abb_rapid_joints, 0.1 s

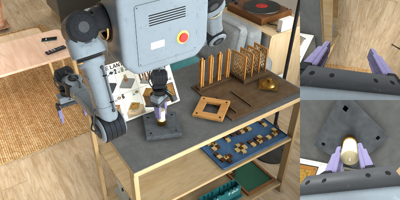R joints 31 34 -90 109 -68 -56 127, 191 -115 909, 0 0 -100, -44 90 0, 37. L joints -27 -2 6 127 4 -100 -10, 275 280 1009, 0 0 -100, 0 100 0, 94. Torso joints 661. Base. Camera -990 533 1966, 72 -36 -59, -48 -87 -5
T_ROB_R: MoveAbsJ [31.2,33.8,-89.8,109.1,-67.9,-55.9,127.1], vmax, fine, tool0;
T_ROB_R: g_MoveTo 37.2;
T_ROB_L: MoveAbsJ [-26.6,-2.1,5.7,126.5,3.8,-99.9,-9.8], vmax, fine, tool0;
T_ROB_L: g_MoveTo 94.0;
Set_torso [661.0];
Set_base [0.0,0.0,0.0];

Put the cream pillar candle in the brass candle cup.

T_ROB_R: MoveAbsJ [31.1,34.2,-89.8,108.9,-66.8,-55.6,126.1], vmax, fine, tool0;
T_ROB_R: g_MoveTo 31.4;
T_ROB_L: MoveAbsJ [-26.6,-2.2,5.7,126.6,3.8,-99.9,-9.8], vmax, fine, tool0;
Set_base [0.1,0.0,0.0];
